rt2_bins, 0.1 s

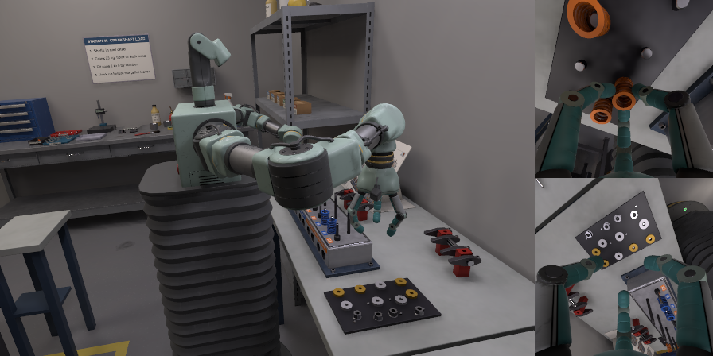R 390 -394 235, 0 0 -100, -50 87 0, 59, tips 0 -38 146, 32 19 146, -32 19 146. L 383 369 49, 0 0 -100, 86 -50 0, 26, tips 0 20 147, 18 -11 147, -18 -10 147. Base. Camera 34 -1056 625, 15 93 -34, 98 -18 -6

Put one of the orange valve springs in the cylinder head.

0 128 128 128 128 128 128 149 128 128 128 128 128 128 128 128 128 128 128 128 128 128 128 240 128 125 126 124 131 126 131 130 126 128 128 128
